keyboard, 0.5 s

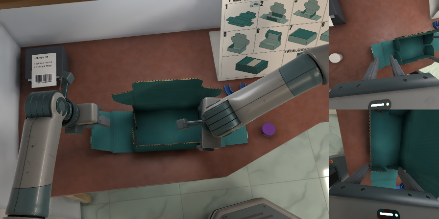R 114 1008 293, -7 98 20, 5 -20 98, 106. L -188 957 290, 26 95 15, 96 -26 2, 40. Base. Camera 1072, 0 94 33, 100 0 0

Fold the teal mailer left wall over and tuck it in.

R> x1 L> a42 f37 s16 i9 e1 l2 x40
